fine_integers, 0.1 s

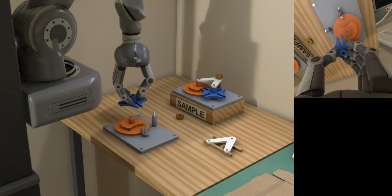R 421 155 108, 1 0 -100, -88 47 -1, 18, tips 0 -21 176, 30 17 178, 0 21 179, -30 16 178. Base. Camera -360 -906 674, 57 72 -41, 78 -62 -1
42072,15467,10783,-16127,26885,-40,1792,0,-2061,17640,3034,1744,17830,0,2061,17852,-3034,1593,17803,0,0,0

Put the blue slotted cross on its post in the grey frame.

40007,12289,10412,-17542,26178,-40,1405,0,-1913,17603,3034,1755,17825,0,1782,17769,-3034,1603,17799,-2,0,-3
